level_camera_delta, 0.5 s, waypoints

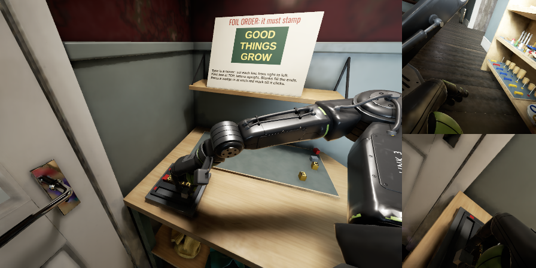R -46 379 311, 0 100 -1, -92 1 38, 4, tips 15 34 124, 15 61 125, 7 45 63, -10 43 56, -22 41 51. L -307 897 -331, -18 56 -81, -96 7 26, 96, tips 15 12 123, 21 -106 124, 4 -106 125, -13 -107 122, -28 -104 102. Base. Head -26 31. Camera 1298, 0 51 86, 100 0 0

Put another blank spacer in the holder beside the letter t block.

R500502502500500500496t502519493i503482493m500500501r500500500l501500500 L500500500 B500500500
